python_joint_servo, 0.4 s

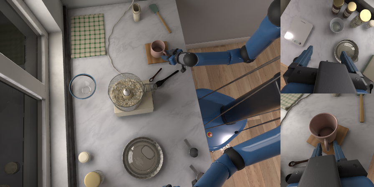R joints 2 -12 109 -36 -69 55, 460 -347 65, 44 -56 -71, -79 -61 0, 40. L joints 22 34 100 0 -109 0, 619 434 294, 39 16 -91, 37 -93 0, 94. Torso joints 780. Camera 700 232 1264, -4 -28 -96, -99 14 0
right.servo_j([0.028, -0.204, 1.897, -0.622, -1.201, 0.964])
right.gripper.move(0.040)
left.servo_j([0.386, 0.591, 1.746, 0.002, -1.903, 0.000])
left.gripper.move(0.094)
torso.move(0.780)

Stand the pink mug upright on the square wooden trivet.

right.servo_j([-0.068, -0.255, 2.020, -0.648, -1.316, 0.998])
right.gripper.move(0.094)
left.servo_j([0.386, 0.591, 1.747, 0.003, -1.904, 0.000])
